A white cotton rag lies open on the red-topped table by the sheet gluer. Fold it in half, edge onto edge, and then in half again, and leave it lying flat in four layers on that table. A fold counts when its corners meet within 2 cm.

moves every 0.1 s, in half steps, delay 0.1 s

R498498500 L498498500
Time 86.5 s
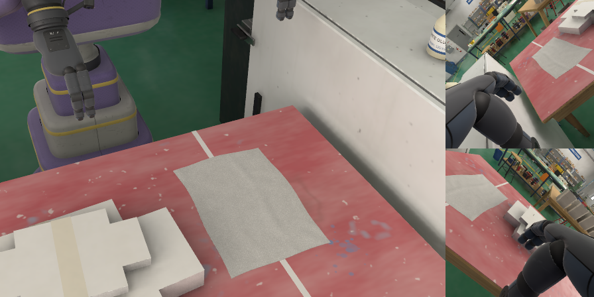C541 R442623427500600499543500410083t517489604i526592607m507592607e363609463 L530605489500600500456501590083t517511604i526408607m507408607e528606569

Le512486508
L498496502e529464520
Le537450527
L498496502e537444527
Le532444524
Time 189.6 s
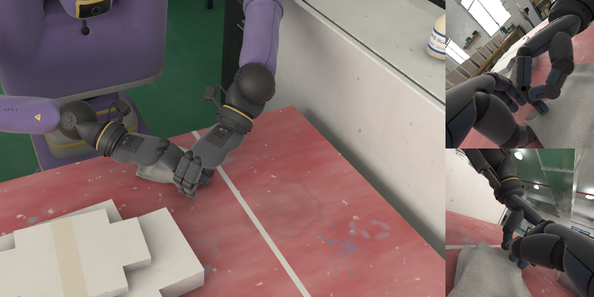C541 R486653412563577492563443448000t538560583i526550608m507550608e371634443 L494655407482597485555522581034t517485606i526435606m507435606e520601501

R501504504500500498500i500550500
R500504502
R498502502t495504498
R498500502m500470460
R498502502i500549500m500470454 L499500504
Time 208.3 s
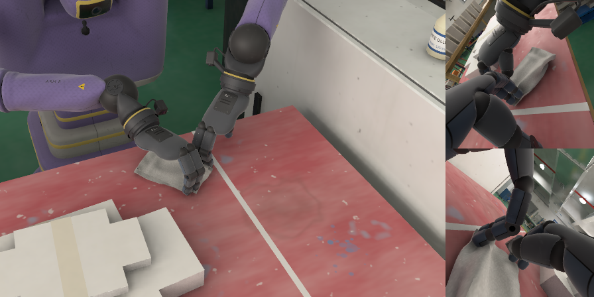C541 R490654406527588461569454444000t538560582i526550608m507550608e386624442 L502655432505600507552491585070t517503606i526417606m507417606e533582514

Rt496503499i500550500m500471458
Rt496504498
Rt496503499m500471459
Rm500471458 L498498500
R498500502t495503498m500472462 L498500500
Rt495503498m500471459 L497502503
R498502502t494504498i500549500m500470458
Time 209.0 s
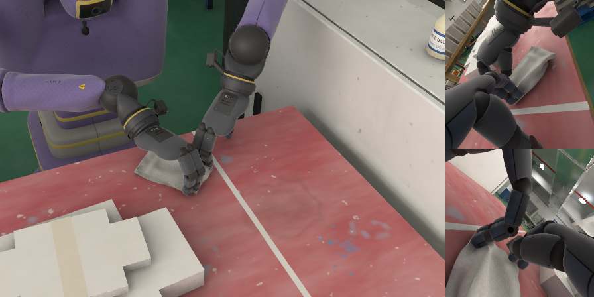C541 R490655406527588460569454444000t537562583i526550608m507550608e386624442 L502655432505600507552491585070t517503606i526417606m507417606e533582514

Rt495503500i500552498 L498500502
R498502502t495503499i500558496 L498502502
Rt495503498i500562493 L498502502
R498502500t495503498i500566489 L501502506
Rt494502499i500570485 L504504509
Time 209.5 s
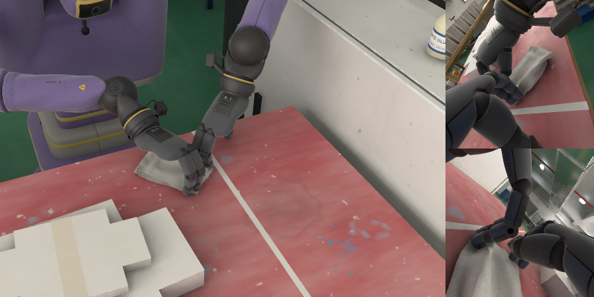C541 R490655406527588460568453444000t537563583i526552609m507551609e386625443 L502656432505600506552492585070t517503606i526417606m507417606e533583514

Rt495502499i500573482 L505502513
Rt495503498i500574480 L505502515
Ri500576477 L505502515
R497502503t495502499i500577475 L505502513
Rt495503497m500467457 L505502511i500502501m500502501
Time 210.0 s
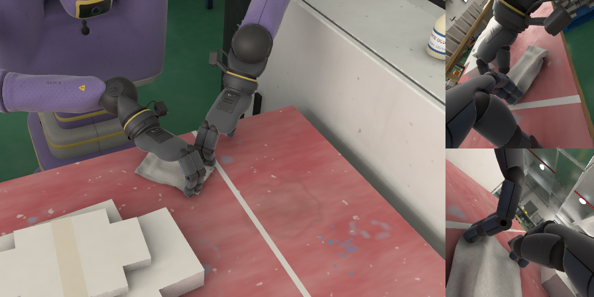C541 R490655406527588460568453444000t537564583i526554609m507554609e386625443 L504656435505600506552492585071t517503606i526416606m507416606e535583516

R498502500t495502498 L502502510
Rt495502497 L502502508
Rt494502499
Li500503500
Rt495502499 Li500503500m500502500
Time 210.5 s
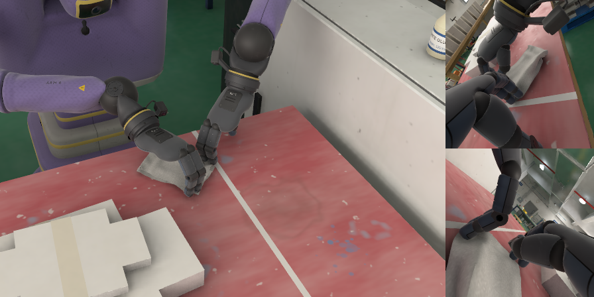C541 R490655406528588460568453444000t537564583i526554609m507554609e386625443 L504656436505600506552492585071t517503606i526416607m507416607e536582518

Rt495501500 L501490506i500504500m500501500
Rt495501499 L506468507
Rt495500500 L513444501502500500500
Rt495502498 L521434495502498502500i500500499
Rt494501500 L528438479505498505500i500499500
Rt495503498 L527452455508498508500e469508456
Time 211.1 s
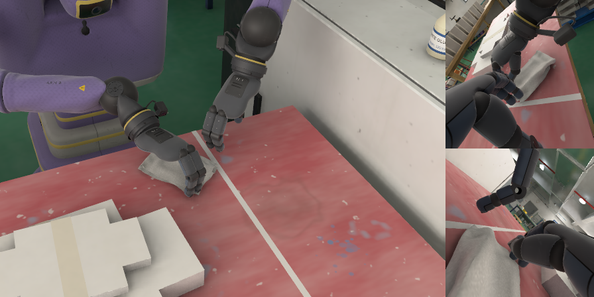C541 R490655406528588460568453444000t537563583i526554609m507554609e386625443 L508646435505600507552491585069t517503606i526418607m507418607e537579520

L517470455508500506500
Rt494503498 L503484479
hold
Rt495504496 L500498502500500500500
Rt494503497 L500498502
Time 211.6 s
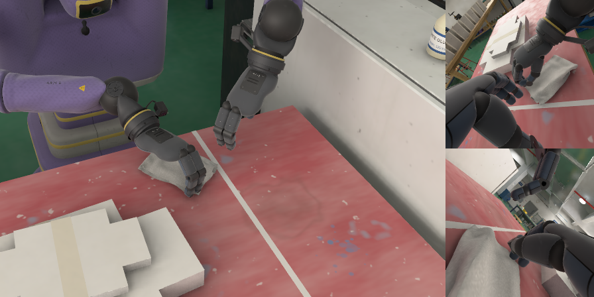C541 R490655406528588460568453444000t537564583i526555609m507554609e386625443 L512640428501599512552489585070t517503606i526417607m507417607e532580513

Rt495503497
R494486501t495502498 L498492502
R488462503504502501500t496501499 L498484502
R472444504511502502500t496500500i500562488 L500476500
R446442508517502502500t496501499i500549497 L504474499
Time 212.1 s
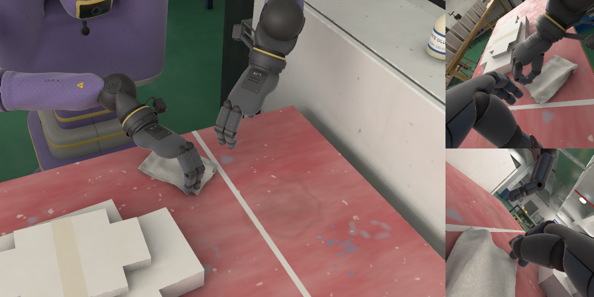C541 R489652406527588461568454443000t537564583i526555609m507555609e385623442 L513638428501599513552489585070t517503606i526417607m507417607e532580513

R428446510519502504500i500545498e440472470 L505474497
R423450513520504506500t495501500i500544499e439470473 L505476497
R421454514518504506500t496502498e440472479 L504480499502500500500
R420456516518504506500t495503496 L504482499
R418458517518506508500t495502497i500545500 L504482499
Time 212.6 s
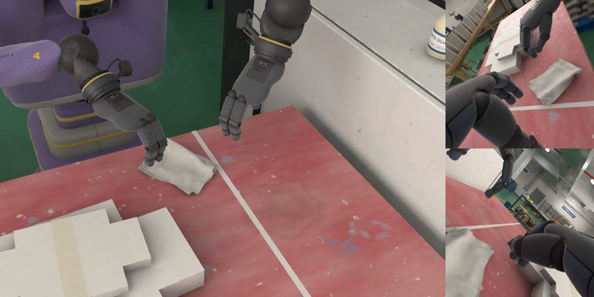C541 R471638409523594476568467435000t537564583i526554609m507554609e370616434 L514633427501599513552488585070t517503606i526417607m507417607e531578512

R418464517518506508500t496500498i500546500 L502484500
R416468517518506508500t497500499 L502486500502502498500
R414472517518506508500t497501498 L500488502
R434480515513504505500 L500490502
R469490509t497502497i500550500
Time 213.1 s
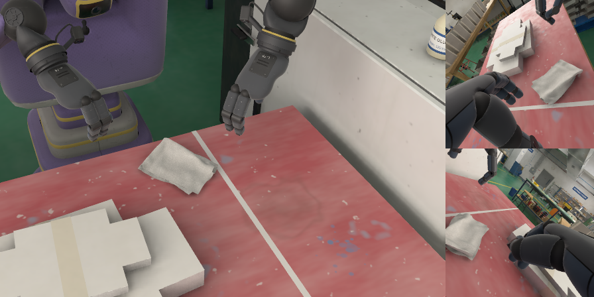C541 R448630415515598491566483427000t538561583i526550608m507550608e352611432 L516629426502599514553487584070t517503606i526417607m507417607e529577511

Rt497502498m500471461
Rt497502498m500472462
Rm500470458
Rt496501499m500471461
Rm500472462
R500498502t497501498i500551500m500471458
Rt497502497m500471461
Rm500472462
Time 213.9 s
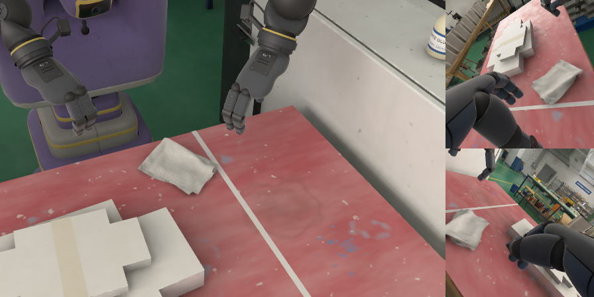C541 R444629416514599494566486426000t538560583i526550608m507550608e349610433 L516629426502599514553487584070t517503606i526417607m507417607e529577511

Rm500471458
Rt496502498m500471461
Rt497501498m500472462 L495500505
Rt497502498m500471458 L471512517497504497500
Rm500471461 L445524529496510493500e510486516
Rm500472462 L436530535496512491500e509490512
R498498502t497502498m500471458 L436534533496510493500e507496511
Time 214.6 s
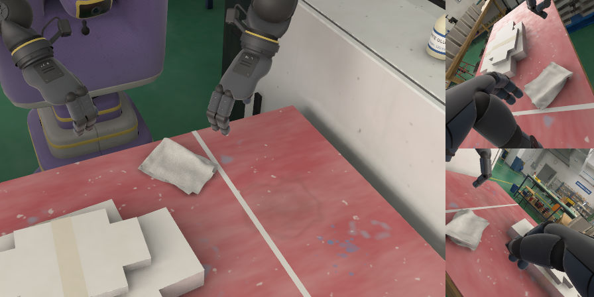C541 R445629416514599494566486426000t538560582i526550608m507550608e350610433 L508633430506599512556486582070t517503606i526417607m507417607e531575514

Rt496501499m500471461 L437540531e500498500
Rt497501500m500472462 L441544528500502498500
Rt497501499m500471458 L452552523
Rt497501499m500471461 L464558522
Rt498502498m500472462 L481556517
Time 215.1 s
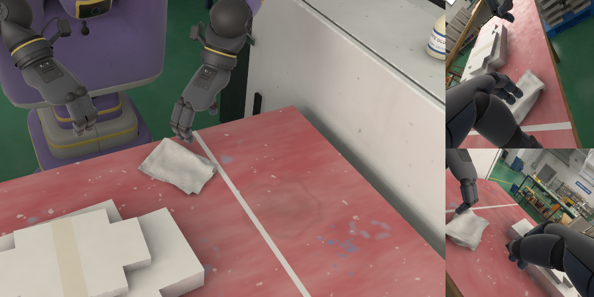C541 R444629416514599494566486426000t538560583i526550608m507550608e350611432 L493646437509599511559486580070t517503606i526417607m507417607e532574515

Rt497501498m500471458 L494546510
Rt497502497m500471461 L497526507
Rt498502498i500550500m500472462
Rt497501499m500471458
Rt498501500m500471461
Rt497501500m500471459
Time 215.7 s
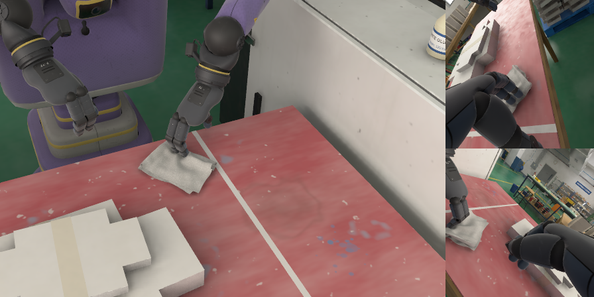C541 R445629416514599494566486426000t538560582i526550608m507550608e350610432 L491654439509599511559486580070t517503606i526417607m507417607e532578514

Rt498502498m500470458 L500502502
Rt497501498m500471458 L500504502
Rt497502498m500471461 L498504502
Rm500471458 L498506502
Rt498501498m500472460
Rt498502498m500471461
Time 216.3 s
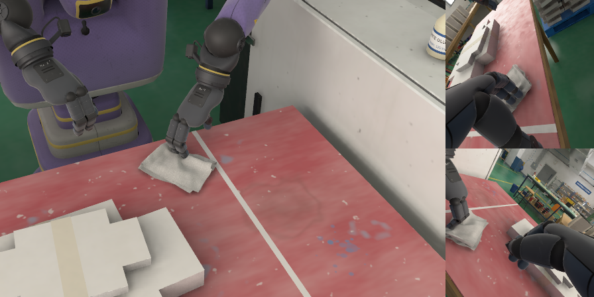C541 R444629416514599494566486426000t538560582i526550608m507550608e350610432 L491655439508599510559487580070t517503606i526417607m507417607e532579513

Rt497502498m500472460
Rt498502499m500470458
Rt497501500i500550500m500471461 L499502504
Rm500471459 L497482505503500497500
Rt497501498m500470458 L494462508
Rt497502497m500472462 L476460514
Rt497502498m500471459 L466470520
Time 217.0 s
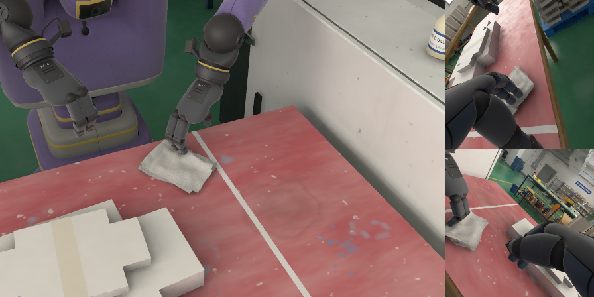C541 R445629415514599494566486426000t538560582i526550608m507550608e350611432 L491651439509599511559486580070t517503606i526417607m507417607e532577514

Rm500470458 L475486516e491482496
Rt498501499m500472462 L491494506
Rm500471459
Rt497502498m500470458
Rt497501499m500472462 L500500502
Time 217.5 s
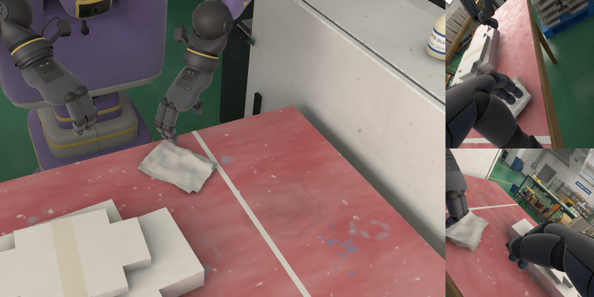C541 R444629416514599494566486426000t538560582i526550608m507550608e350610433 L486648442509599511559485579070t517503606i526417607m507417607e531573514

Rt497502498m500471459 L499510504500498500500
Rt497501500m500470458 L499520506
Rt497501499m500472462 L499526506
Rt498502498m500471459 L499524506
Rm500470458 L499514506
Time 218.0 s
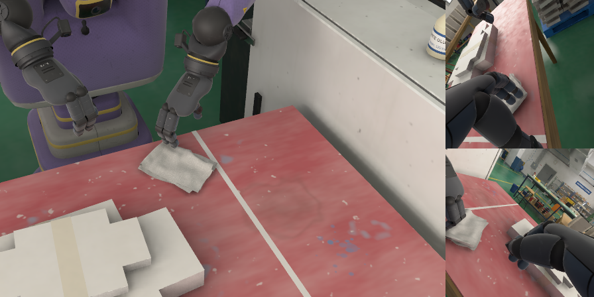C541 R444629416514599494566486426000t538560582i526550608m507550608e350610433 L486652443509599512558485580070t517503606i526417607m507417607e531575514

Rt497502498m500472462
Rm500471459
Rt497501499m500470458
Rt497501500m500471458
Rm500471461 L500502502
Rt497502498m500471458 L500504502
Rt498502498 L500506502
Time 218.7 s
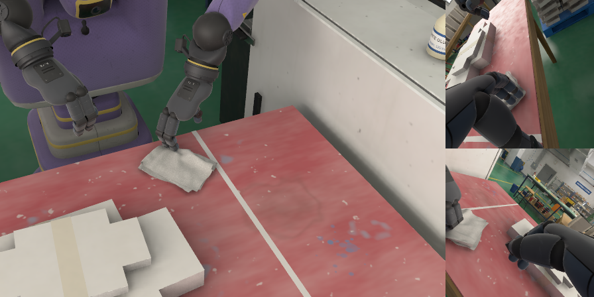C541 R444629416514599494566486426000t538560582i526550608m507550608e350610433 L486654443509599511558485580070t517503606i526417607m507417607e531576514

Rt497501499m500471461 L498506502
Rt498501499m500471458
Rt497501499
Rt497502498m500471461 L501504504
Rt498501499m500471458
Rt497501500 L501500504
Rm500471461 L503476505
